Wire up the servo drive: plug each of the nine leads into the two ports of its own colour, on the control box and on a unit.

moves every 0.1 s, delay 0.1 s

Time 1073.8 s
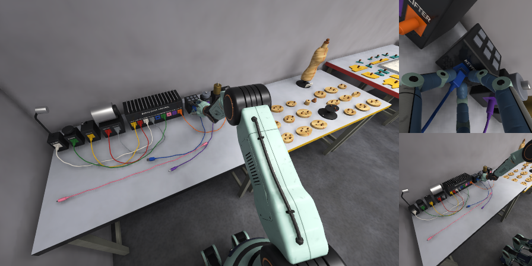C548 R497654447462548579578471555017t500475643i512506647m489500642e532563336

R499500503
hold
hold
Rt500490505m491505499
Rt500484507
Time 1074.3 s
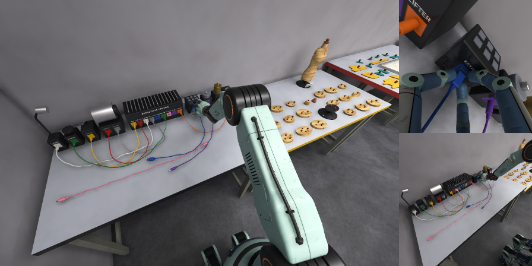C548 R497654447462547579578470555017t500475643i512506647m489500642e531563337

Rt500482507i500501500m491505499
Rt500496501i502502500m491506499
Rt500505498i503503501m496503500
Rt500508497i505504502m498501501
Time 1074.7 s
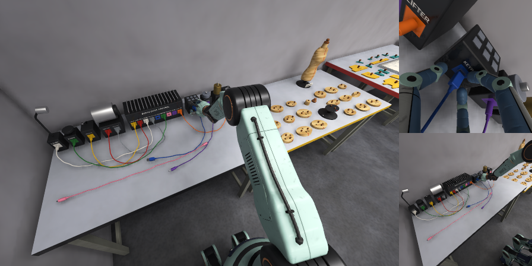C548 R496654447462547580578470555034t500460649i510506646m478506641e531563336

Rt500506498i506505503
Rt500503499i507505504
Ri507505504m501500500
Ri507505505m501500500
hold
Ri508506504
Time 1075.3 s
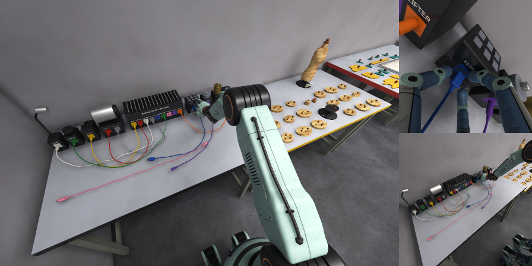C548 R497654447462547580578470555030t500468647i511506647m478506642e531563337

R500500502
R500500501501500500500i509506503
R500500500502500499500i510507502
R499500498504500499500i510507501
R499500496506499499500i508505501
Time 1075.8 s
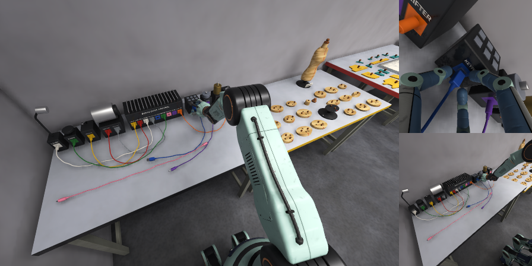C548 R497654447462546581578469554032t500468647i513509647m478506642e531563336

R500501494508499499500i504501500
R501502493510499498500i497496499
R501502492510498498500i493495499m501501502
R501502492510498498500m503503503
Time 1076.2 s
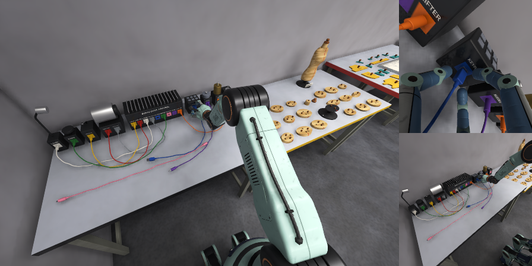C548 R497654444462536585576460551034t500468647i517510647m478506642e531564336

R501502493509499498500m503503504
R500503493509499499500
R500503493508499499500m502501502
R501503494508499499500
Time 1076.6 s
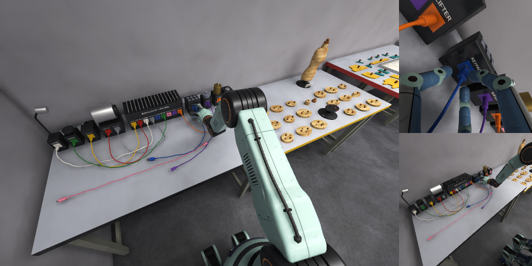C548 R497655441461525588574452547030t500468647i512507647m480509646e531566337

R501503496507499499500
R501504497505499499500
R500503499
R499501500501500500500
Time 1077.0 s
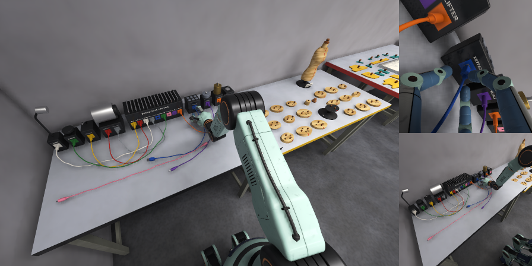C548 R497656439460518590573447543029t500468647i512507647m482510647e530570339

Rm500501500
hold
hold
Rt500514502i495497500m509495501
Rt500513503
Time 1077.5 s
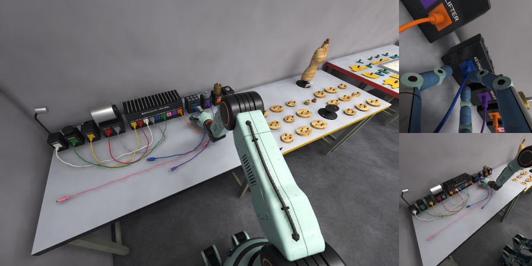C548 R497656439460518590573446543029t500468647i512507647m482511647e530570339

Rt500515501m510494500
Rt500515498m506496499
hold
Rm502499499
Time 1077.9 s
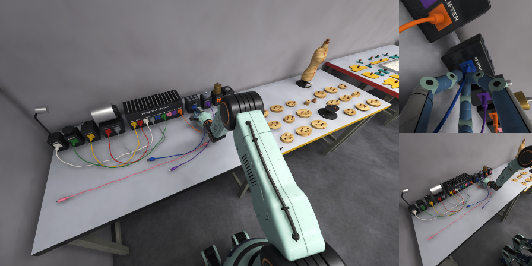C548 R497656439460518590573446543005t500488648i508504647m491505648e530570339

Rt500505498m503498498
Rt500507496i498500499m504497497
Rt500508495i498499499m505496496
Rt500509494i497499498m506495495
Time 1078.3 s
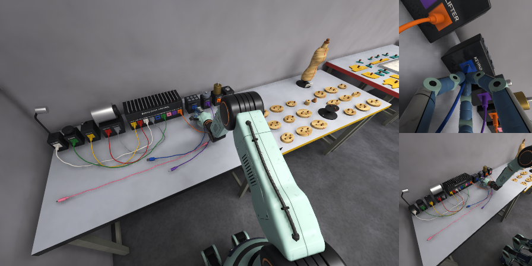C548 R497656439460518590573446543003t500491647i507505647m492506647e530570339

Rt500509494i497498498m507493495
R501500500t500510494i497497498m507492495
hold
R500500501
R500501502
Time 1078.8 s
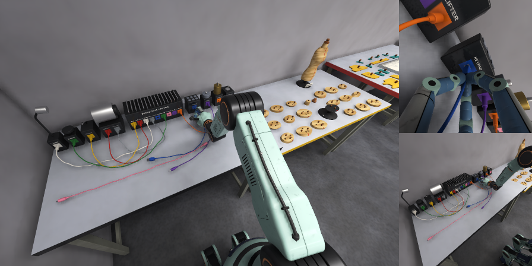C548 R502659438461518590573446542002t500491646i507505646m492505646e534574337

R500501503t500501500i500499500m501498500
R499501504t500501501m501497500
Rt500502501i499499501m502496500
R498500504t500504501m504495500
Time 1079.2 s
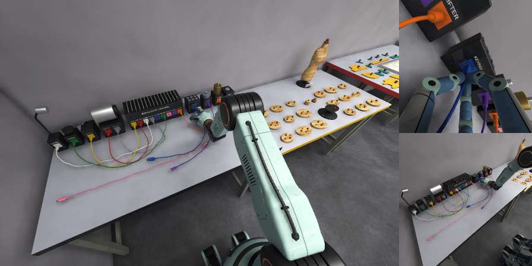C548 R497656440460518590573446543003t500490647i507504646m492505647e530571339

R498499505t500506499i499499502m505494499
Rt500508496m507494497
R498500506
hold
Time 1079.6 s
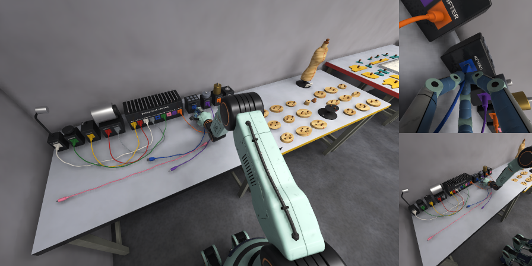C548 R497656440460518590573446543002t500490649i506503647m492504649e530571339

R497501505t500504496i501502499m501501497
Rt500506494i503504499m500503498
R497500505t500507492i504505499m499504498
Rt500509492i504504499m502501496
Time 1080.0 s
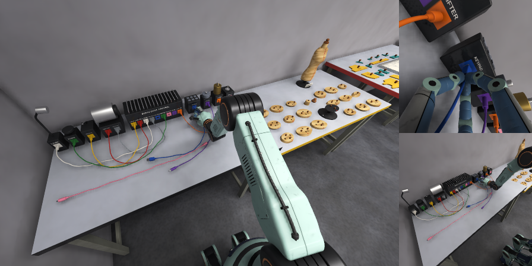C548 R497656441460518590573446543003t500490647i507504646m491505647e530571339

Rt500509495i504503502m504498497
R499499503t500509499i502501504m506494498
hold
R499499504
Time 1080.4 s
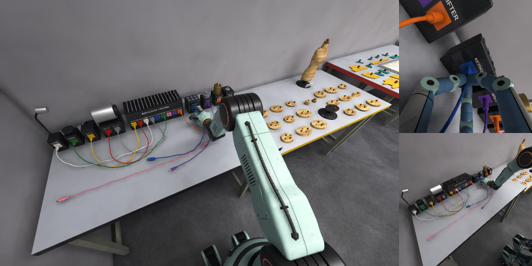C548 R497656441460518590573446543003t500493644i507506644m491508646e530572339

Rt500497502i500497502m502495500
R499500506t500496502i501495502m504491498
Rt500495502i501493502m506488497
R498500505t500498500i503496503m508489495
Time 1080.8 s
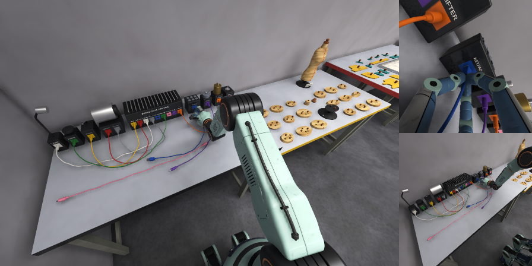C548 R497656441460518590573446543002t500490648i506503646m491505648e530571339

R497501505t500503498i504499503m510492494
R496502506t500509495i505504503m512496492
R495502506
hold
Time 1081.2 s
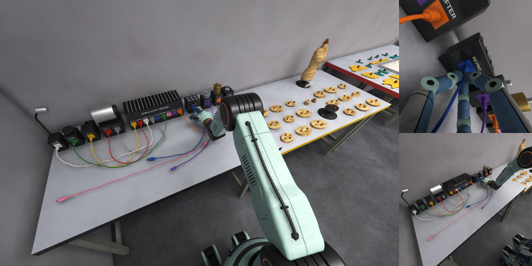C548 R497656442460517590573446543003t500487648i505500646m491501648e530572340

R495501506
hold
R496500506
hold
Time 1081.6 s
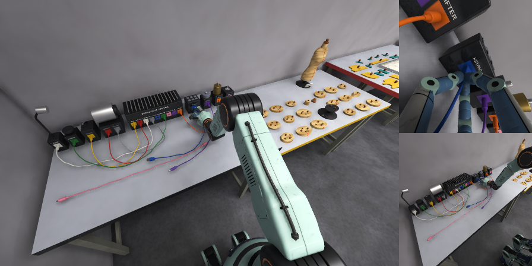C548 R497656442460517590573446543002t500489647i506502646m491503647e530572340

R497501507
Rt500506499i503504502m503502499
Rt500509498i504507502m504503499
Rt500512497i505509503m506504498
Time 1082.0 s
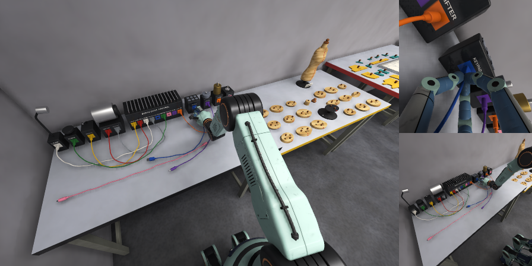C548 R497656442460518590573446543002t500489648i506502645m491504647e530572340

Rt500513496i506509504m507502498
R498499507t500512494i507508505m508499497
R498498508t500510493i505505505m509495496
hold
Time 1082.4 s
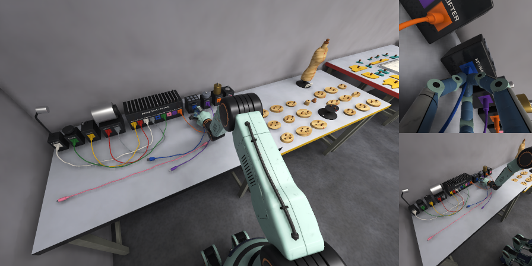C548 R496656442460518590573446543002t500494647i506506645m492508647e530572340

R499499509
hold
R498501509t500499500m502496499
Rt500499499m503494498
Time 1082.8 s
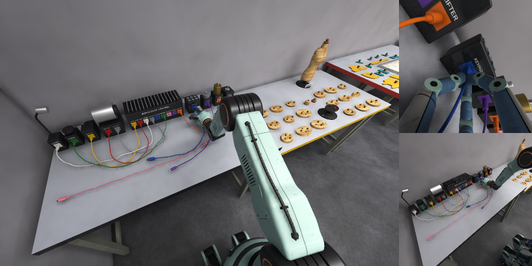C548 R496656442460518590573446543002t500492647i506505646m492507647e530572340

R497501508m504492498
R496501508t500503498m506492497
R495501508t500506497m507492496
R495500509t500508497m508492495
R495499509
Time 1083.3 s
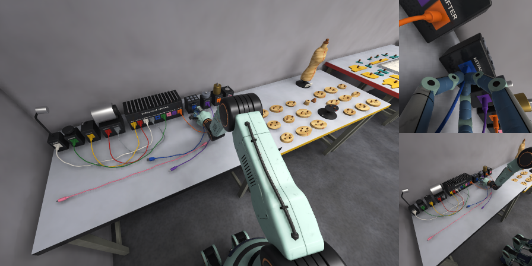C548 R496656442460518590573446543002t500489647i506503645m492504648e530572340

hold
R495499509t500504499m503500498
R495499510t500506498m504499497
Rt500508497m505499496
R496500510t500509496m508498496
R497501510t500510495m510496495
Rt500510494i505506504m513495495
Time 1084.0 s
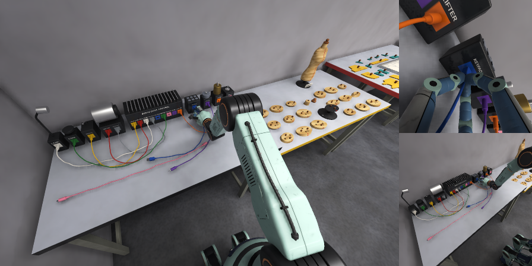C548 R496656442460518590573446543002t500491647i505504645m490506647e530572340

R496501510
R495501510
Rt500501499m503497499
R495499510t500502499m503495499
R495499511m504493498
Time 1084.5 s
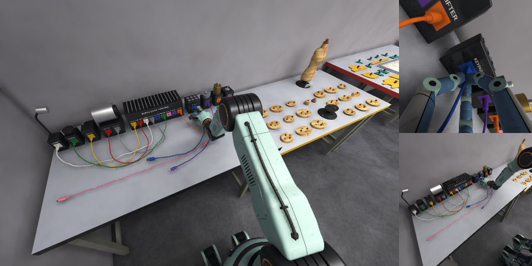C548 R496656442460518590573446543002t500490647i506504645m492506647e530572340

Rt500505498m506493498
Rt500507497m507492497
Rt500509497m508492497
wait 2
R495499508
R497500505
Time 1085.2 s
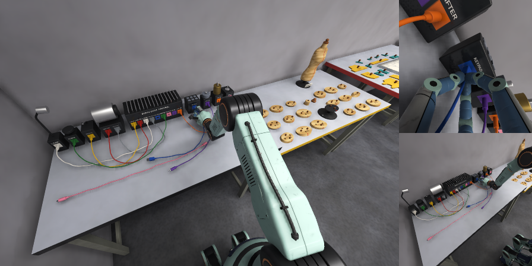C548 R496656442461518590573446543001t500490648i506503646m492505648e530572340

R498500503
R499500500
R500500500t500502498m507492496
R500500500t500503497m506494497
